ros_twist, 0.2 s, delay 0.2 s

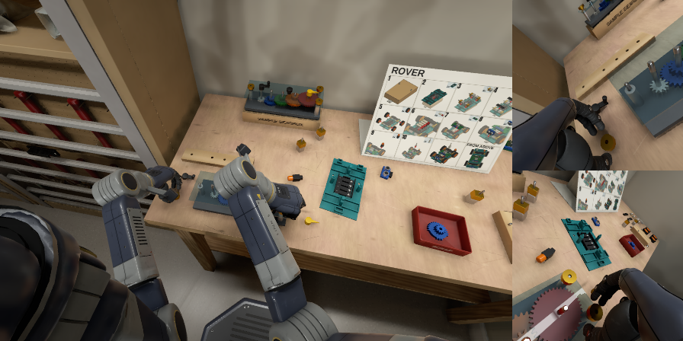R 403 8 83, 0 0 -100, 38 -92 1, 34, tips 15 22 124, 24 71 125, 6 72 125, -10 41 64, -21 39 57. L 412 346 33, 0 0 -100, -100 1 0, 34, tips 15 -23 125, 24 -71 125, 6 -72 126, -10 -40 66, -21 -39 60. Base. Head 12 55. Camera 103 17 685, 56 12 -82, 21 -98 0

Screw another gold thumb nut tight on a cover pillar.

right_twist: {linear: {x: -0.003, y: -0.002, z: -0.004}, angular: {x: 0.00, y: 0.01, z: 1.93}}
right_gripper: {position: 0.035}
right_thumb: {thumb_x: 0.000, thumb_y: 0.000, thumb_z: 0.000}
right_index: {index_x: 0.000, index_y: 0.000, index_z: 0.000}
right_middle: {middle_x: 0.000, middle_y: 0.000, middle_z: 0.000}
right_ring: {ring_x: 0.000, ring_y: 0.001, ring_z: 0.005}
right_little: {little_x: 0.000, little_y: 0.000, little_z: 0.000}
left_twist: {linear: {x: 0.000, y: 0.000, z: 0.000}, angular: {x: 0.00, y: 0.00, z: 0.00}}
left_gripper: {position: 0.034}
left_thumb: {thumb_x: 0.000, thumb_y: 0.000, thumb_z: 0.000}
left_index: {index_x: 0.000, index_y: 0.000, index_z: 0.000}
left_middle: {middle_x: 0.000, middle_y: 0.000, middle_z: 0.000}
left_ring: {ring_x: 0.000, ring_y: 0.000, ring_z: 0.000}
left_little: {little_x: 0.000, little_y: 0.000, little_z: 0.000}
cmd_vel: {linear: {x: 0.000, y: 0.000}, angular: {z: 0.00}}
head: {pan: 0.00, tilt: 0.00}
